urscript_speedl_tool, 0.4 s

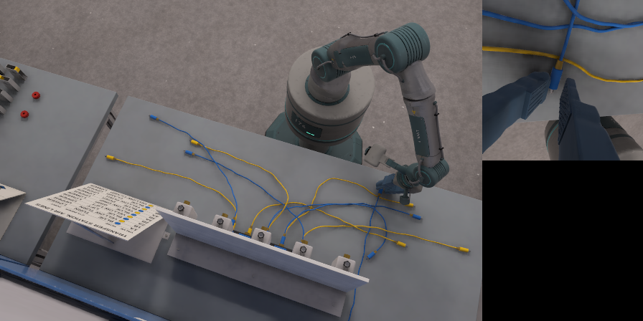R 420 1411 463, -32 94 14, -86 -35 37, 17. Base. Camera 1437, -4 93 37, 100 5 0

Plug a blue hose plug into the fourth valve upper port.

speedl(in_tool([0.030, -0.011, 0.028, 0.00, 0.00, 0.00]), a=5)
rq_move(207)
set_base([0.000, 0.000, 0.000])
